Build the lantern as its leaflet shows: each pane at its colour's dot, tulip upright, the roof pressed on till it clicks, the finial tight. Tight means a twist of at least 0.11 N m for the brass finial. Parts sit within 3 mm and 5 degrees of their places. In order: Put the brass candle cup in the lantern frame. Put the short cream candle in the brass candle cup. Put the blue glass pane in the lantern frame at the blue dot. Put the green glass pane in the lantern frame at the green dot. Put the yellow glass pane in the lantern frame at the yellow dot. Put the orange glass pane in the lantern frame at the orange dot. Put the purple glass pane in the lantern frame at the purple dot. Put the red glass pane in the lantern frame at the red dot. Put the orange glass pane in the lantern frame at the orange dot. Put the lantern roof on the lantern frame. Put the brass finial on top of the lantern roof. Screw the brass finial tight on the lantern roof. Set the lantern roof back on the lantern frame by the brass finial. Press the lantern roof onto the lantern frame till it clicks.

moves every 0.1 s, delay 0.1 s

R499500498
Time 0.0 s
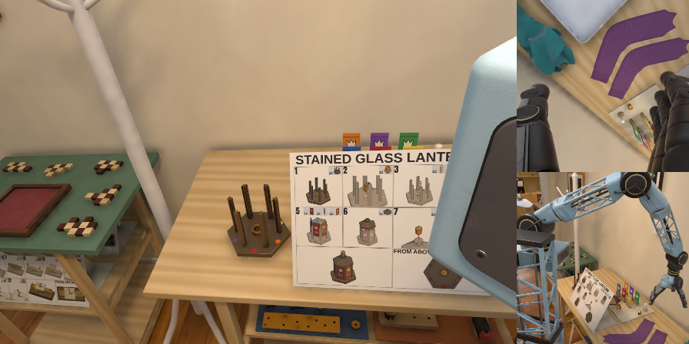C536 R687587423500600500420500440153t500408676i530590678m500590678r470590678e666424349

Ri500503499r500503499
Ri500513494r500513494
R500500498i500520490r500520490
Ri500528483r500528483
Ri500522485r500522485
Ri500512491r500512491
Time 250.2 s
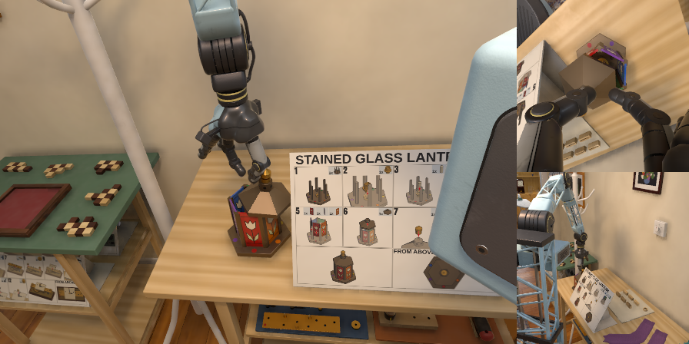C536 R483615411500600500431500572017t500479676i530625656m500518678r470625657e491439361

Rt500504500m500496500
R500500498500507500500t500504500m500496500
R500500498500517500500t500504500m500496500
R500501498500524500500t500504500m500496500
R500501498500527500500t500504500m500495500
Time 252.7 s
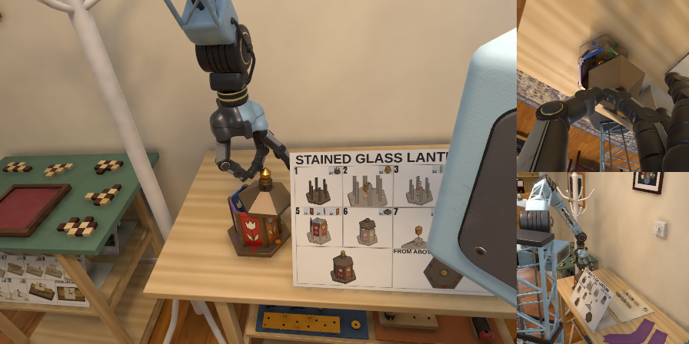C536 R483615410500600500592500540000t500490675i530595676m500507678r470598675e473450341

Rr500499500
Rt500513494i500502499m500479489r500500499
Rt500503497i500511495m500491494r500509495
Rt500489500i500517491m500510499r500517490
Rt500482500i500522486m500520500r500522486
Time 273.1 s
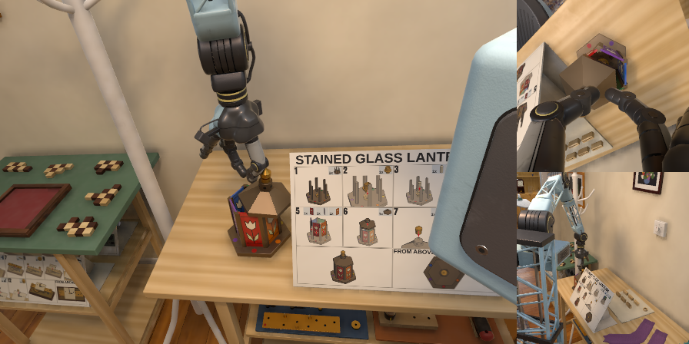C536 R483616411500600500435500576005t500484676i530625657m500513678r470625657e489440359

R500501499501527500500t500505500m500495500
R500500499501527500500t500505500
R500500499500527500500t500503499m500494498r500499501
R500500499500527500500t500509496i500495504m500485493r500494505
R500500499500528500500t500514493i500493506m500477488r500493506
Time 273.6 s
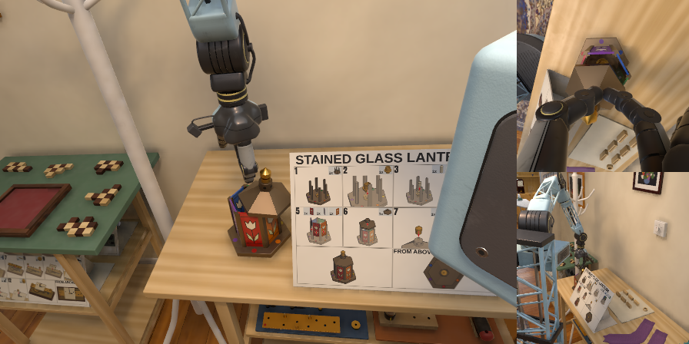C536 R483616411500600500478500597000t500489676i530625657m500508679r470624657e484442354

R500500498500528500500t500515493i500493506m500476488r500492506
R501501498500527500500i500492506r500492506e494513499
R500501498500527500500i500492506m500477488r500492506
R500501498501527500500i500492506r500492505
R500500498501527500500i500492505r500492505
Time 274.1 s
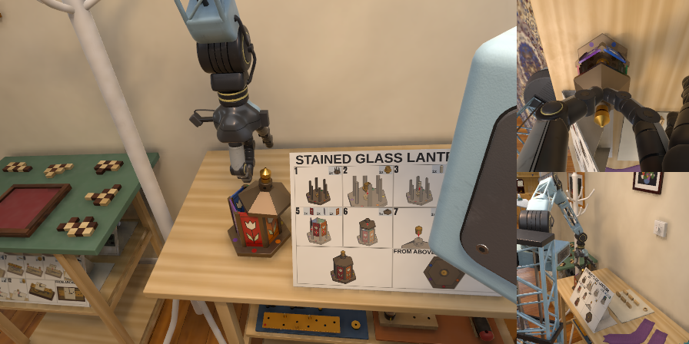C536 R483616411500600500527501596000t500490675i530613666m500507678r470612667e479445349

R501501498500527500500i500492505r500492505
R500501499500527500500i500492504r500492505
R500501498500527500500i500492504r500492505e495514499
R500500498500527500500i500493504r500493503
R499500498500527500500i500493503r500496502
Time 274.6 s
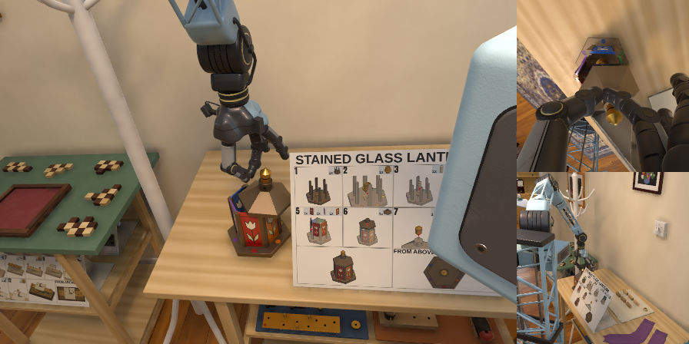C536 R484616411500600500569500573000t500490675i530601673m500507678r470600674e475448344

R499500499501526499500r500497501
R500501498501525499500r500497501
R499501497500518500500
R500500498
hold
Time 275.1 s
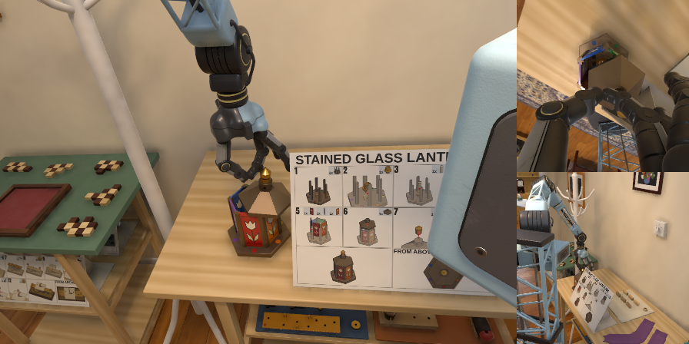C536 R483616410500600500592500540000t500490675i530595676m500507678r470594676e472451340

hold
hold
Rt500513494i500501500m500478489r500502499
Rt500504497i500510495m500491494r500511495
Rt500489500i500517491m500510499r500517491
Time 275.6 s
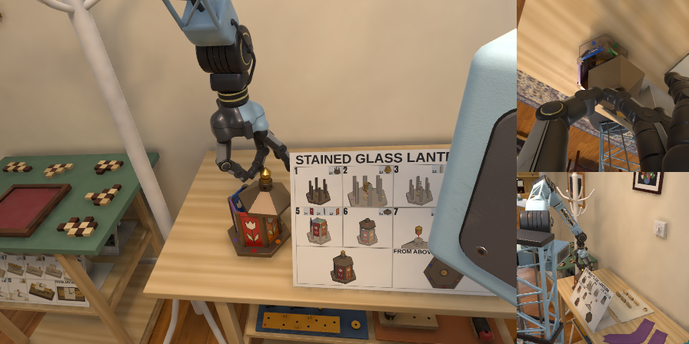C536 R483616410500600500591500540000t500490675i530596676m500507678r470595676e472451340

Rt500482500i500521488m500521500r500522486
Rt500482501i500516489r500519486
Ri500514489r500514489
hold
Rr500504497
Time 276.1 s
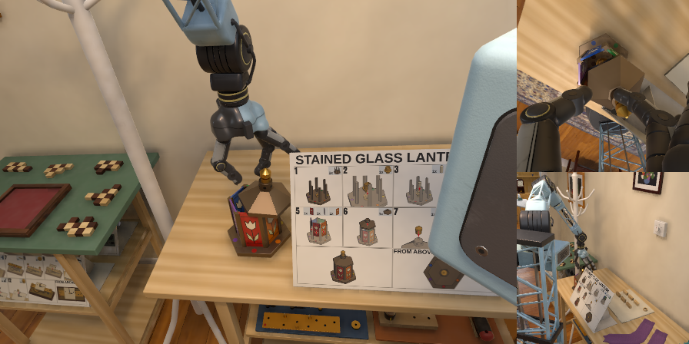C536 R484616410500600500591500541032t500471676i530621660m500527678r470622659e472451340

hold
hold
R500500498500497500500
R499500498500487500500e506504513
R499501499501475500500
R499501499501464500500
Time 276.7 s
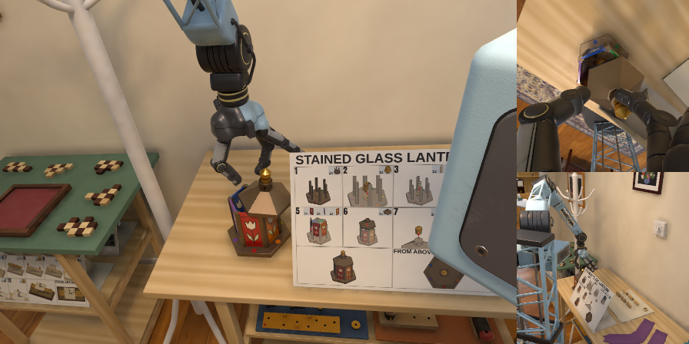C536 R483616410500600500586500551035t500470676i530624657m500528678r470625657e472451340

R500500500500457500500e515496524
R500500499500453500500
R499500499500452500500
R499501498500452500500e519496527
R499501498500451500500
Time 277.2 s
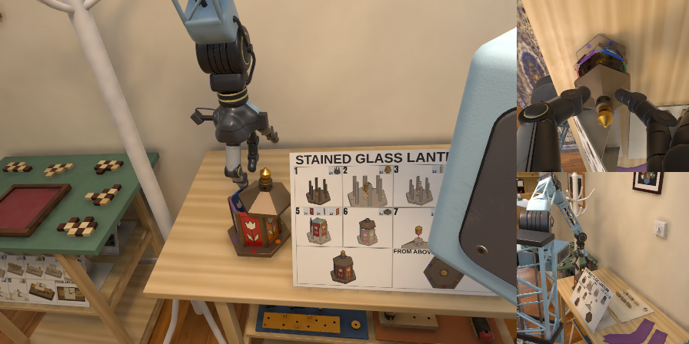C536 R483616411500600500524500597035t500470676i530624657m500528678r470625657e478446347

R499500498500450500500t500501500
R499500498500449500500t500505499i500498502m500493499r500498502
R500501498500454500500t500501500i500500499m500499500r500501500
R500500499500463500500t500504500m500497500e517501522
R499500499500476500500t500504500i500501499m500496500
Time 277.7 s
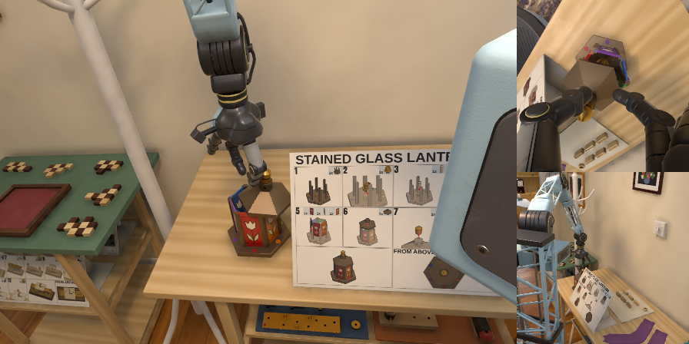C536 R483616411500600500443500582029t500472676i530623658m500525678r470625657e487441357

R499500498500489500500
Rt500505500m500496500
Rt500504500m500496500
R500501498t500504500m500496500
Rt500504500m500496500
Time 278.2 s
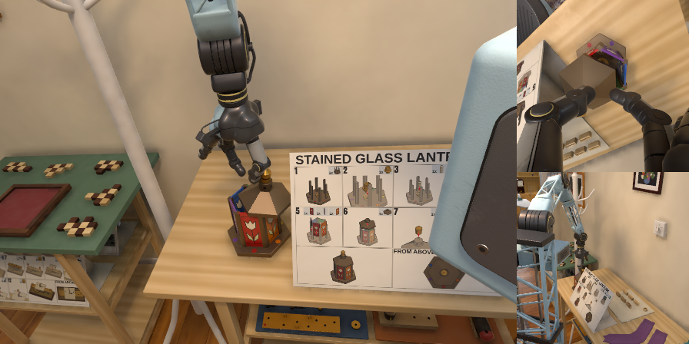C536 R483616411500600500431500572018t500478676i530625657m500519678r470624657e489440358

Rt500504500m500496500
R500500498500502500500t500504500m500496500
R500500499500511500500t500504500m500496500
R499501499500520500500t500504500m500496500
R499501499500525500500t500504500m500496500
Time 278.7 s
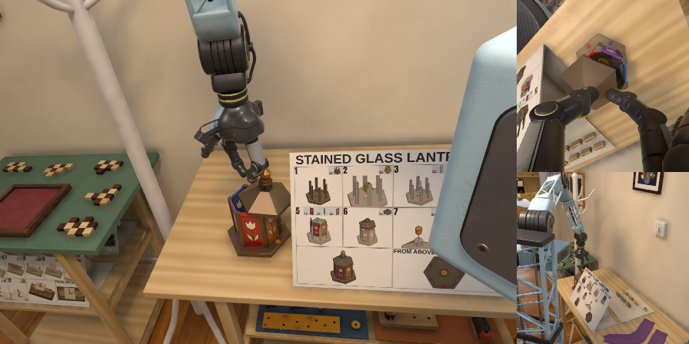C536 R483616411500600500438500579007t500483676i530625657m500514678r470624657e488441358

R499500498500527500500t500504500m500496500
R500500498500527500500t500504500m500496500
R500500498500527500500t500504500m500496500
R500501499500527500500t500501500m500499500r500500499
R499501498500528500500t500506498i500497503m500491496r500499501e493513497
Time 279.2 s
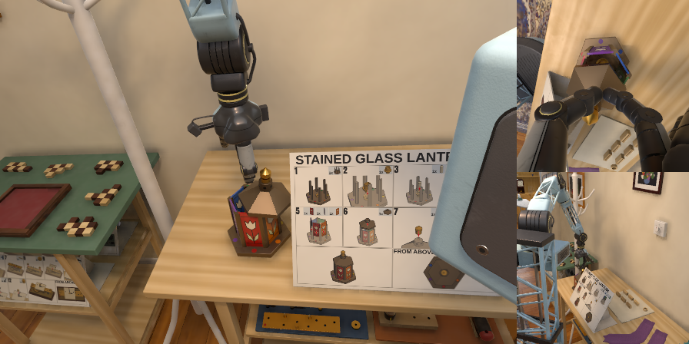C536 R483616411500600500481500598000t500488676i530625657m500509678r470624658e484443354

R500501499501528500500t500511495i500493506m500482491r500495504
R499500498501527500500t500515493i500493506m500477488r500493505
R500500499500527500500i500492506r500491507
R501500499500527500500i500492506r500492506
R500501498500527500500i500492506r500492505
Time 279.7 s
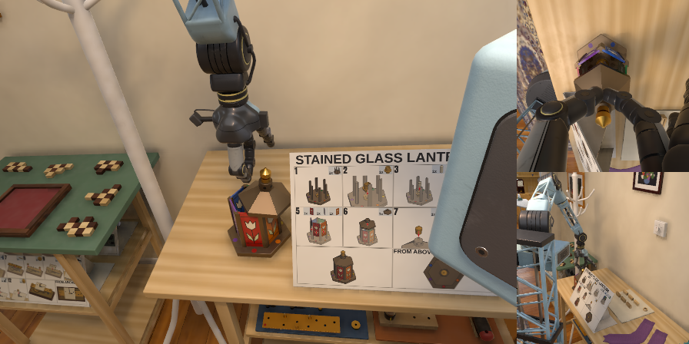C536 R483616411500600500530500595000t500490675i530616664m500507677r470615665e479446348

R500501498500527500500i500492505r500492505e494514498
R500501498500527500500i500492505r500492505
R500500498500527499500i500492505r500492505
R500500498500527500500i500492505r500493504
R501501498501527500500i500494503
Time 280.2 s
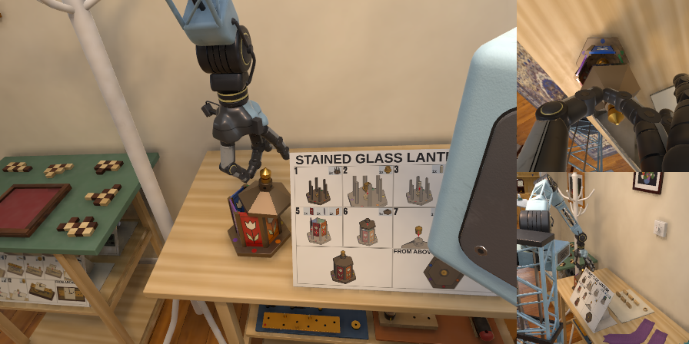C536 R483616410500600499571500570000t500490675i530604672m500507677r470602673e474449343

R501501498501526500500i500497501r500497501
R500501498500523500500i500498501r500497501
R499500499500514500500i500497501r500497501
Rr500497501
hold
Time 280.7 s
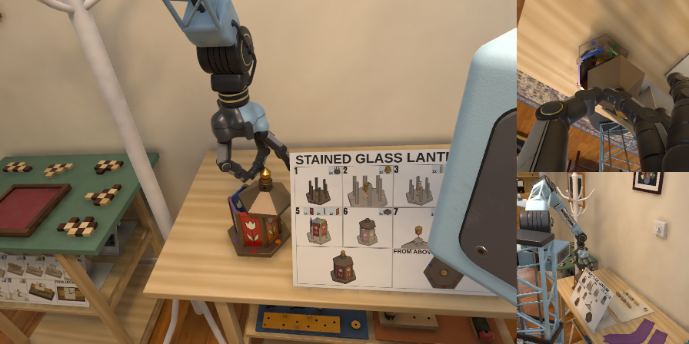C536 R484616410500600500592500540000t500490675i530597675m500507677r470597676e472451340

Ri500498501
hold
Rt500510495i500502499m500483491r500503499
R500500498t500497498i500515492m500499497r500515492
Rt500484500i500522487m500516500r500523486
Rt500481501i500521486m500521501r500521486
R499500498i500515489r500516489
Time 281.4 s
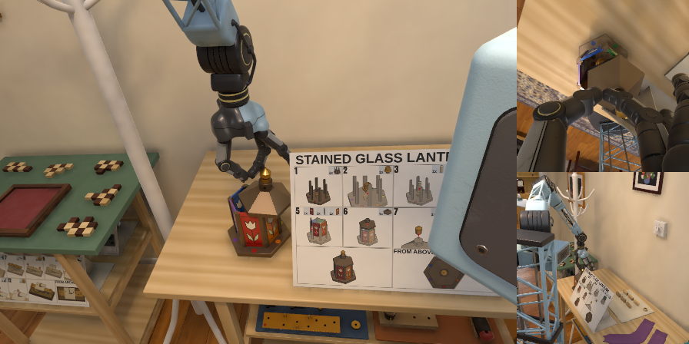C536 R484616410500600500592500540000t500486674i530608670m500510676r470608670e472451340

Ri500510492r500510492
hold
hold
hold
hold
R500501498500493500500e504507511
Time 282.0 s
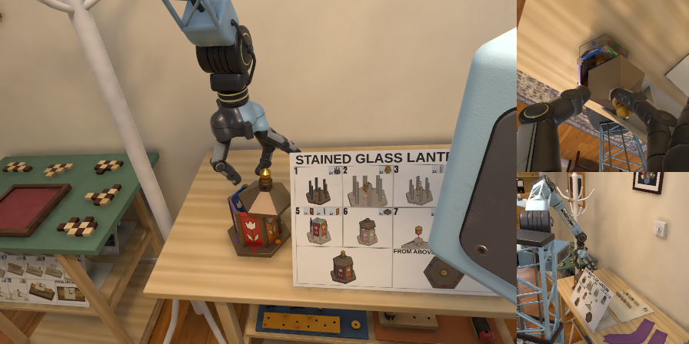C536 R483616410500600500592500540035t500470676i530625657m500528678r470625657e472451340

R499501499500482500500
R499500499500470500500
R499500500500460500500
R500500499500455500500e515496524
R499501499500453500500
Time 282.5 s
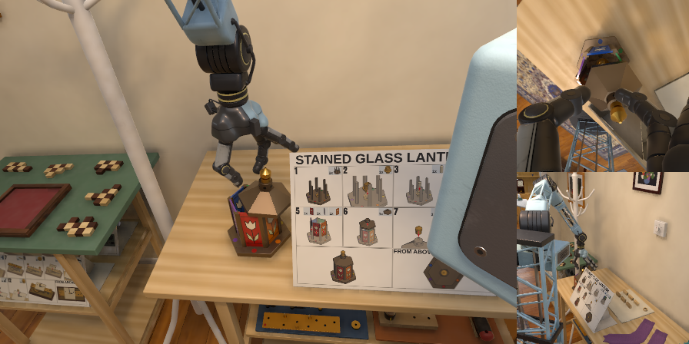C536 R483616410500600500570500572035t500470676i530625657m500528678r470625657e474449343

R498500499500452500500
R499500499500451500500e520494527
R500500499500451500500t500502500m500499500
R500501498500450500500e521497528
R499500498500450500500t500506498i500498502m500492498r500496503
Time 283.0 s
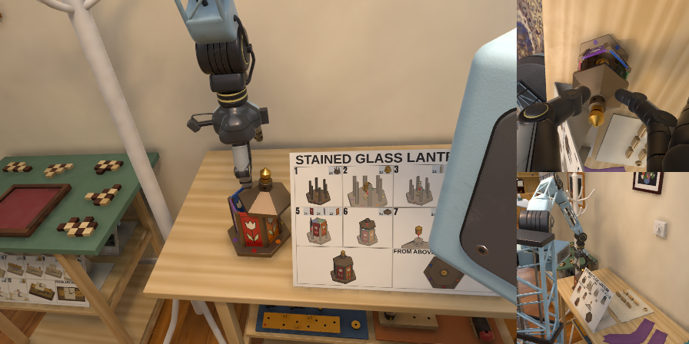C536 R483616411500600500491500600035t500470676i530625657m500528678r470625657e481444351

R499500498500457500500t500502500i500500499m500498500r500500501
R499500498500467500500t500504500m500496500r500501499
R500500498500482500500t500503501m500498501
R499501498500493500500t500504501i500503497m500497501
Rt500504500m500496500
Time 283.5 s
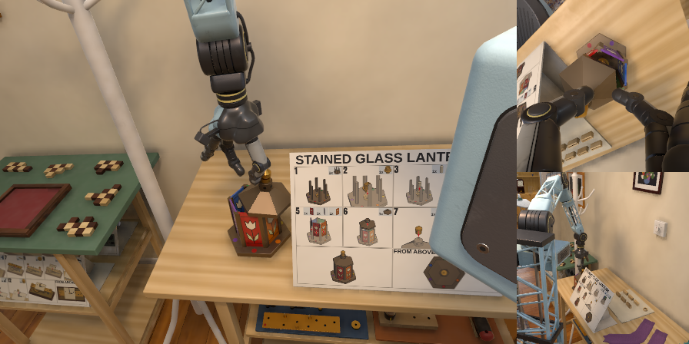C536 R483616411500600500431500573025t500475676i530620661m500523678r470624657e488441358

Rt500505500m500495500
R500500499t500506500m500495500
Rt500505500m500496500
Rt500505500m500495500
Rt500505500m500495500
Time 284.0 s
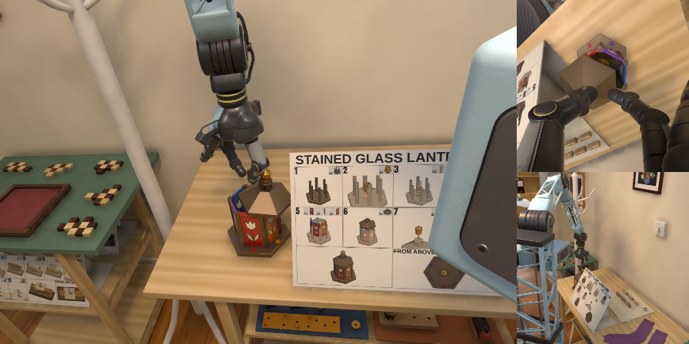C536 R483616411500600500431500572012t500482676i530620661m500517678r470625657e488441358

Rt500505500m500495500
Rt500505500m500495500
R500499498t500505500m500495500
R500491498t500504500m500495500e506498506
R500481498500501500500t500502499m500497499r500500501e506490502
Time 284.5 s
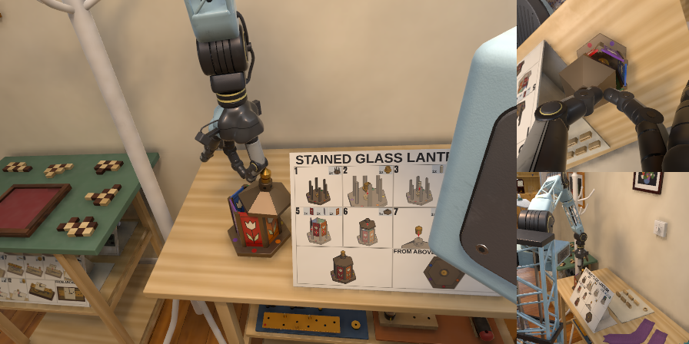C536 R483616411500600500431500572000t500488676i530620661m500510678r470625657e488441358

R502471498500507501500t500496499m500503499e508482499
R505467497499513502500t500487500m500512500
R509476497498522502500t500483500m500518500r500499500
R512489498497529503500t500484500m500516500r500501499
R514498497497533503500r500503497
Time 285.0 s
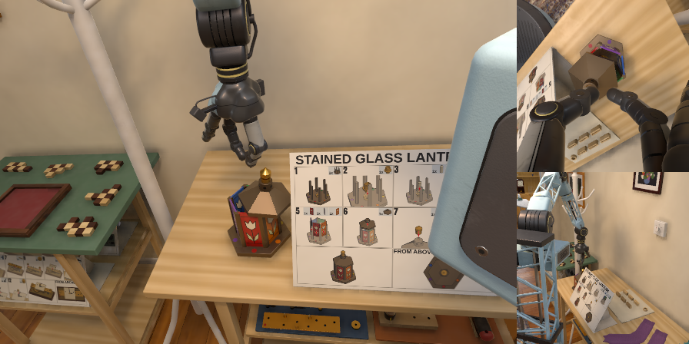C536 R485603410498600499444499583016t500480676i530620661m500519678r470623659e491430354

R515500497498532504500e517500520
R514499496499530504500
R511500496500527504500
R509501497500522503500
R507505497500517502500
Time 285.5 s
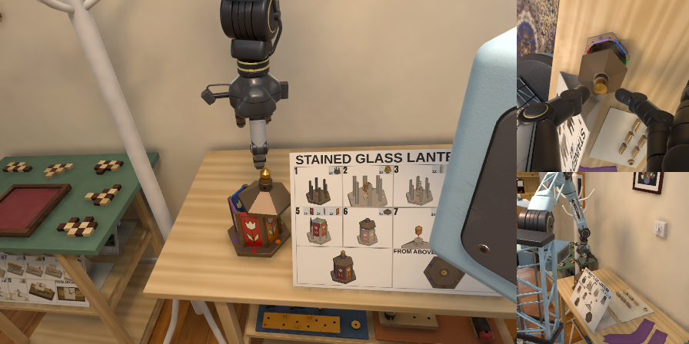C536 R492602409491600499496500600036t500470676i530620661m500529678r470623659e497426359

R505507497500511501500
R503509497500506501500
R501506498
hold
hold
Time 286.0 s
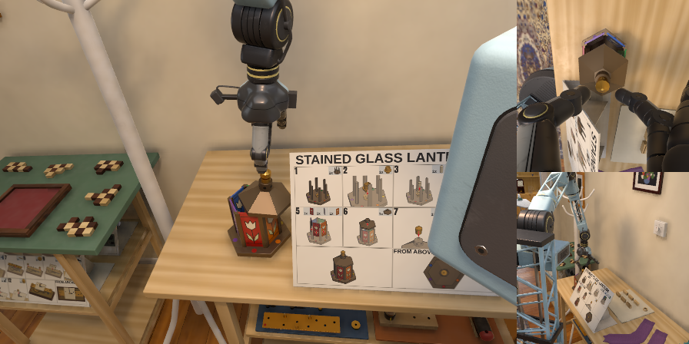C536 R494605409489599501514501599036t500470676i530620661m500529678r470623659e501427363

hold
hold
R500506499
R501512499500501500500
R500516498
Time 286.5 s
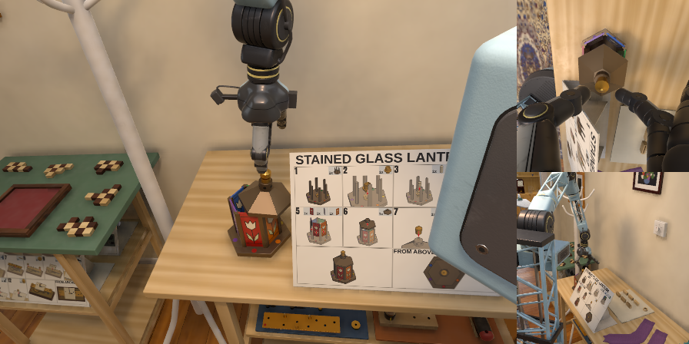C536 R494605409488599501514501599036t500470676i530620661m500529678r470623659e501427364

R500516498e502518513
R500515497501500500500e501518512
R499513498t500502500m500499500r500502498
R499510498t500505500m500495500
R499508498
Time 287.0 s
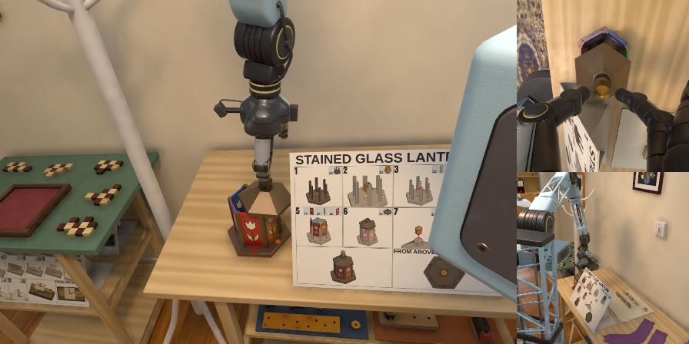C536 R494613409489599501515500599036t500470676i530620661m500529678r470622659e501433367

Rt500505500m500495500
R500501498t500505500m500495500
Rt500499500m500495500
Rt500499500m500495500
Rt500504499i500504496m500494498
